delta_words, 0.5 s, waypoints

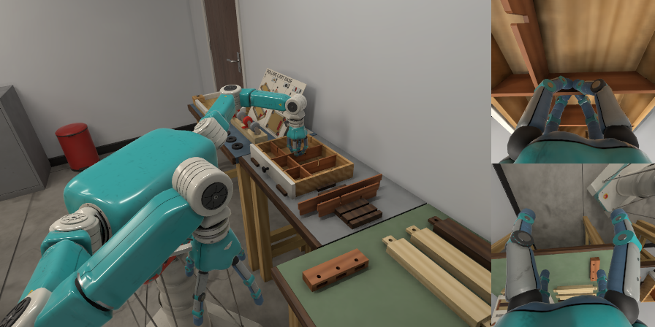R -87 461 373, 0 100 0, 47 0 88, 126, tips 0 -73 123, 72 0 123, 0 72 123, -72 0 123. L 161 651 1172, 1 100 -5, 40 4 91, 5, tips 0 8 122, 9 0 122, 0 -10 122, -9 0 123. Base. Camera 710, -5 50 86, 100 10 0

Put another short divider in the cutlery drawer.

R right 0 L down 6 tipaway 0 close 5t499474479i462498459m498540456r540498459 B500500500
